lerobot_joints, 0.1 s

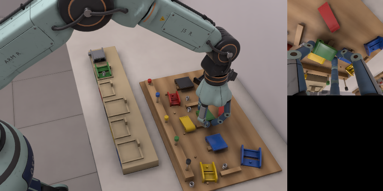R joints 1 44 74 -10 55 92, 597 -41 52, 0 -14 -99, 5 -99 14, 43, tips 0 -66 147, 10 4 145, -11 5 145. Torso joints 280. Base. Camera 273 -580 794, 16 67 -73, 97 -23 0
{"j1.pos": 0.6, "j2.pos": 43.9, "j3.pos": 73.7, "j4.pos": -9.5, "j5.pos": 54.9, "j6.pos": 91.9, "grip.pos": 30, "thumb_x.pos": 0.0, "thumb_y.pos": -65.9, "thumb_z.pos": 147.4, "index_x.pos": 9.7, "index_y.pos": 4.4, "index_z.pos": 144.9, "middle_x.pos": -10.8, "middle_y.pos": 4.6, "middle_z.pos": 144.8, "t1.pos": 280.0, "forward.pos": 0.0, "left.pos": 0.0, "turn_left.pos": 0.0}

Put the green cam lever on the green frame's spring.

{"j1.pos": 0.6, "j2.pos": 43.7, "j3.pos": 73.6, "j4.pos": -9.5, "j5.pos": 55.2, "j6.pos": 91.8, "grip.pos": 29, "thumb_x.pos": 0.0, "thumb_y.pos": -63.3, "thumb_z.pos": 147.5, "index_x.pos": 10.2, "index_y.pos": 3.6, "index_z.pos": 144.8, "middle_x.pos": -11.1, "middle_y.pos": 3.1, "middle_z.pos": 144.5, "t1.pos": 280.0, "forward.pos": 0.0, "left.pos": 0.1, "turn_left.pos": 0.0}
